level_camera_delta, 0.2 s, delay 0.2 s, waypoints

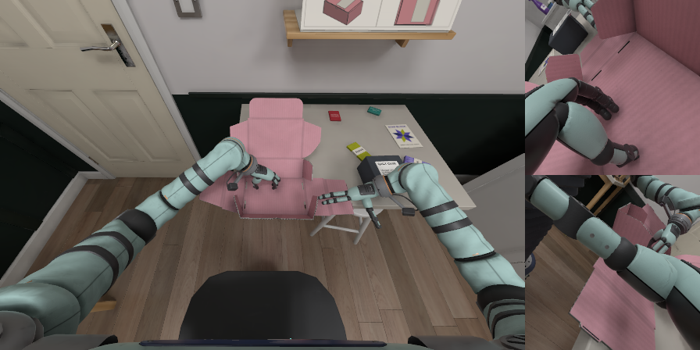R 268 542 236, -19 98 0, -98 -19 2, 81, tips 103 2 27, 23 120 82, 4 128 85. L 10 540 305, 1 100 0, -100 1 -8, 46, tips 12 -10 104, 18 -68 106, 3 -69 105. Base. Head 0 47. Camera 1314, 0 84 55, 100 0 0

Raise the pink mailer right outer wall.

R518511439501526507500t500498499i500500500m500500500 L498512500499500501497t499497499i500499501m500498501 B500500500 E501500
